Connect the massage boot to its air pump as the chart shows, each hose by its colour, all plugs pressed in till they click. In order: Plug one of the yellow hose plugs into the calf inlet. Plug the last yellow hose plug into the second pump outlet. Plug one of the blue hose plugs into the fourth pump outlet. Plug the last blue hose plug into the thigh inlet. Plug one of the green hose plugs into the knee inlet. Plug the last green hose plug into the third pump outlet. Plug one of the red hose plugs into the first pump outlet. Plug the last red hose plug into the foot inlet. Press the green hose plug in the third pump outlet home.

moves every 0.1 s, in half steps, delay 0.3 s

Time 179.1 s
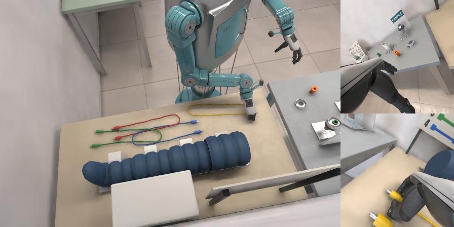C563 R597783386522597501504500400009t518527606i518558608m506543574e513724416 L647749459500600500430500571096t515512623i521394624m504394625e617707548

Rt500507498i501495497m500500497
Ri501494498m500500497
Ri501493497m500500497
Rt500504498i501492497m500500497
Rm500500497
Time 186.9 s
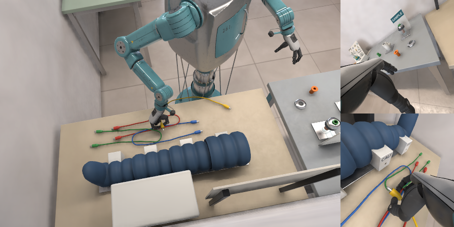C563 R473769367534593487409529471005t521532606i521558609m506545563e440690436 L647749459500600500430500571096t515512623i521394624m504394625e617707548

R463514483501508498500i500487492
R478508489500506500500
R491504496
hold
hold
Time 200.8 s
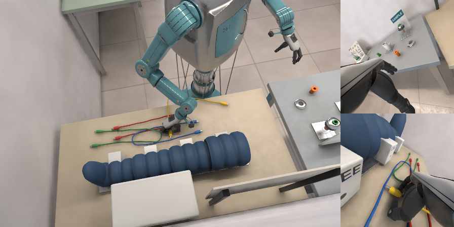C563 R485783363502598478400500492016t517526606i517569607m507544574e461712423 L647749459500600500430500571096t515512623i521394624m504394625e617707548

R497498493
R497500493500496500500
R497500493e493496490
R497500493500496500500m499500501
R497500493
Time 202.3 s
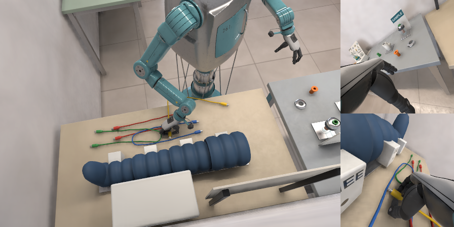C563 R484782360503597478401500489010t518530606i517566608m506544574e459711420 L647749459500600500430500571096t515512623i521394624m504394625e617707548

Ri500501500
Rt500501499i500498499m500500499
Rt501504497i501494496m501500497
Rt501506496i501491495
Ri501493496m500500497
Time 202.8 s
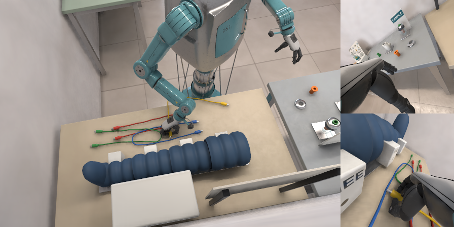C563 R484782360503597478401500489006t518532607i518562608m506544575e459711420 L647749459500600500430500571096t515512623i521394624m504394625e617707548

Rt500507497i501492497m500500497
Rt500507498m500500497
Rm500500497
Rm500500497
hold
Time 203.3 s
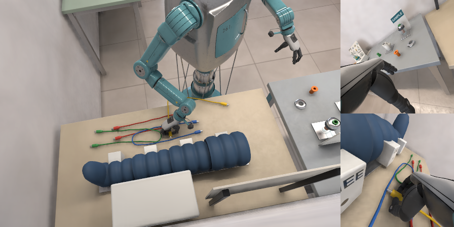C563 R484783360503597478401500489004t518533605i518560607m506544570e459711420 L647749459500600500430500571096t515512623i521394624m504394625e617707548

Rm500500497
hold
Rm500500497
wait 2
R498498499m500501499
R498494499
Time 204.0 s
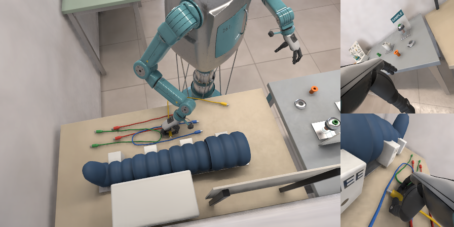C563 R484783360503597478401500489004t518533606i518560607m506544565e459711420 L647749459500600500430500571096t515512623i521394624m504394625e617707548

R497488498500498500500
R494482498500498497500
R488480499501500496500
R482482497502500494500
R476486495501498491500
R473490493501496488500
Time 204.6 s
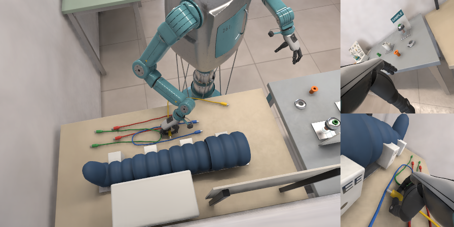C563 R483781360503597478401500488005t518533606i518560608m506545563e457710421 L647749459500600500430500571096t515512623i521394624m504394625e617707548

R470492494501496488500
R469492492501498488500
R469492492502498487500e469468505
R469494492502498487500
R467496491502498487500
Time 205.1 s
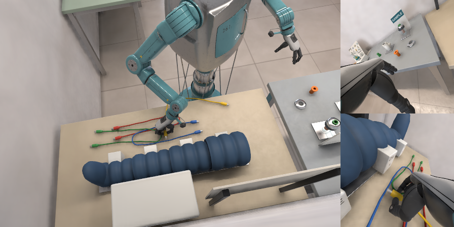C563 R478777359511597479401508486005t518533606i518560608m506545563e450704423 L647749459500600500430500571096t515512623i521394624m504394625e617707548

R469496492501498488500
R470496491503500490500
R468498490503502490500
R468498487503502490500
R472498485503504490500
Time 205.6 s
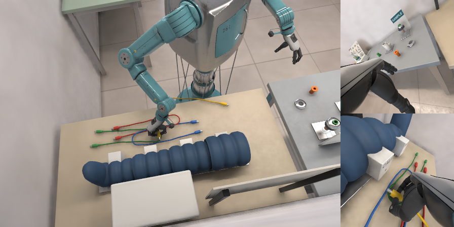C563 R469775357524595481404521484005t518533606i518560608m506545563e444696425 L647749459500600500430500571096t515512623i521394624m504394625e617707548

R473500486503504492500e489486487
R476500485502504494500
R483500483502504494500
R488500482
R495502487501500498500
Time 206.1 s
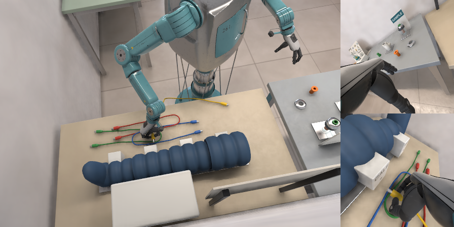C563 R462775354532593483406531488005t518533606i518560608m506545563e440692424 L647749459500600500430500571096t515512623i521394624m504394625e617707548

R497500490
hold
hold
hold
hold
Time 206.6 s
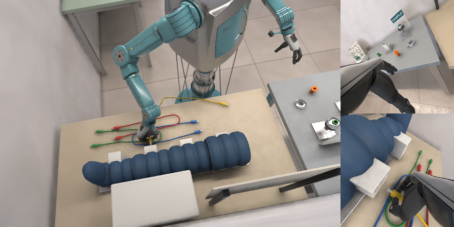C563 R459775350535592483406534489005t518533606i518560608m506545563e440691422 L647749459500600500430500571096t515512623i521394624m504394625e617707548

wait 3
R501502496
R500502493
R501500491
R503498492
R502498494
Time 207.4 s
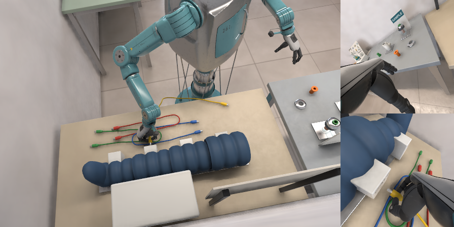C563 R459775350535592483406534489005t518533606i518560608m506545563e440692421 L647749459500600500430500571096t515512623i521394624m504394625e617707548

R502500494
R501500491
hold
R501500496
R501500496
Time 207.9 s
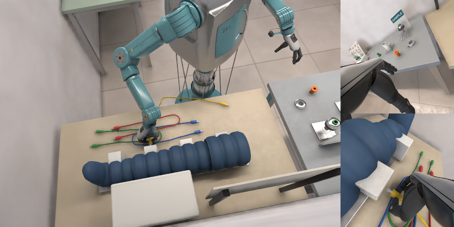C563 R459775347535592483406533489005t518533606i518560608m506545563e440692420 L647749459500600500430500571096t515512623i521394624m504394625e617707548

R501500496
R501500496
hold
R502500497
R502500497
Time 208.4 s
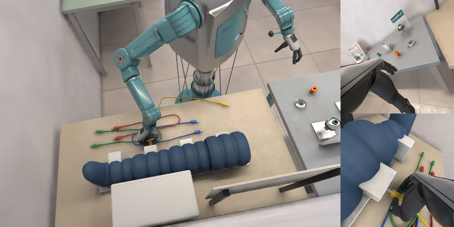C563 R459775346535592483406534489005t518533606i518560608m506545563e441692419 L647749459500600500430500571096t515512623i521394624m504394625e617707548

R501500496
hold
R502500494
hold
R500500500
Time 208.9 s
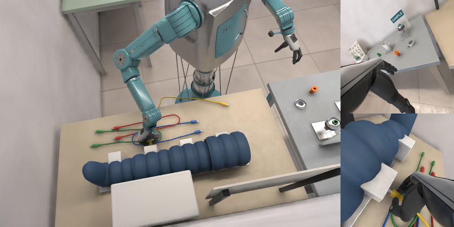C563 R460775345535592483406533490005t517533606i518560608m506545563e441693418 L647749459500600500430500571096t515512623i521394624m504394625e617707548

hold
hold
hold
hold
hold
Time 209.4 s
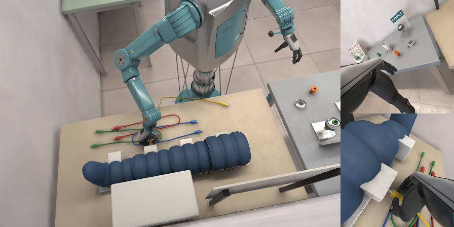C563 R460775345535592483406533489005t517533606i518560608m506545563e441693418 L647749459500600500430500571096t515512623i521394624m504394625e617707548

hold
R502498501
R500498503
R499498502
R500498500
R501500498
R502500497
hold
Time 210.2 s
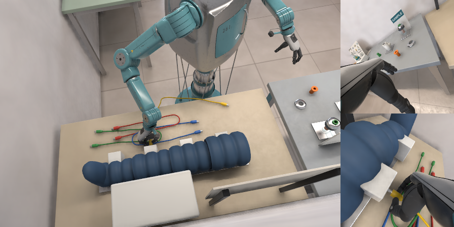C563 R460774345535592483406534489005t517533606i518560608m506545563e441693418 L647749459500600500430500571096t515512623i521394624m504394625e617707548

R500500497
R500500497
R501500496
R501500496
R501500496
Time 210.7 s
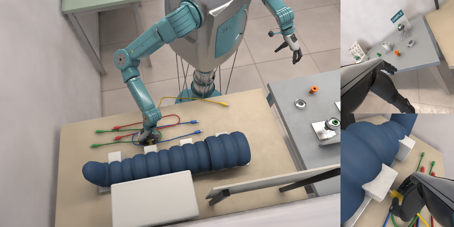C563 R460774345535592483406533489005t517533606i518560608m506545563e441693418 L647749459500600500430500571096t515512623i521394624m504394625e617707548

R499500494
R499500494
R502500494
R500500500
hold
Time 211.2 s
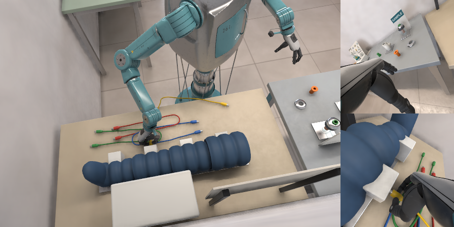C563 R460774344535592483406533489005t517533606i518560608m506545563e441693417 L647749459500600500430500571096t515512623i521394624m504394625e617707548

R500500500
hold
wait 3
R501498498
R501498496
hold
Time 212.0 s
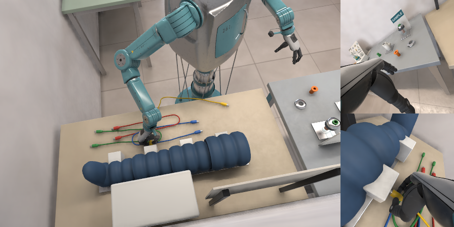C563 R460774344535592483406533489005t517533606i518560608m506545563e441693417 L647749459500600500430500571096t515512623i521394624m504394625e617707548

R502500494
R502500494
R500500493
R500500493
R502500494
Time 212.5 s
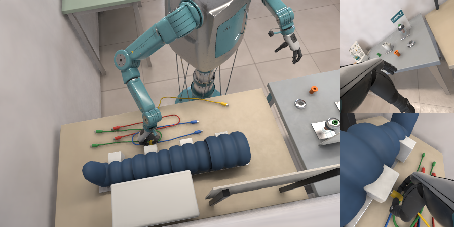C563 R460774344535592483406534490005t517533606i518560608m506545563e441693417 L647749459500600500430500571096t515512623i521394624m504394625e617707548

R502498494
R503498492
hold
R501500491t503507496
R503498490
